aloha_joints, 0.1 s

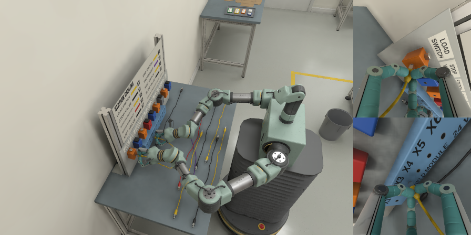R joints 86 -1 -108 70 46 -74 -62, 722 74 62, 87 5 -49, -49 -3 -87, 8, tips 0 -4 128, 12 7 134, -16 7 134. L joints 93 51 -99 97 45 -52 -94, 724 294 178, 90 -5 -43, 43 -3 90, 10, tips 0 5 131, 13 -9 132, -15 -8 132. Torso joints 280. Base. Camera 265 911 1299, 23 -62 -75, -95 -31 -3
[1.626, 0.887, -1.724, 1.688, 0.781, -0.908, -1.645, 0.07, 0.000, 0.005, 0.131, 0.013, -0.009, 0.132, -0.015, -0.008, 0.132, 1.493, -0.019, -1.886, 1.228, 0.811, -1.291, -1.088, 0.05, 0.000, -0.004, 0.128, 0.012, 0.007, 0.134, -0.016, 0.007, 0.134, 0.280, 0.000, 0.000, 0.000]

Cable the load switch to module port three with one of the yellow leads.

[1.547, 0.894, -1.665, 1.740, 0.611, -0.993, -1.479, 0.12, 0.000, 0.011, 0.132, 0.016, -0.011, 0.132, -0.018, -0.010, 0.132, 1.447, -0.034, -1.901, 1.245, 0.676, -1.412, -0.932, 0.10, 0.000, -0.009, 0.129, 0.016, 0.009, 0.134, -0.019, 0.009, 0.134, 0.280, 0.000, 0.000, 0.000]
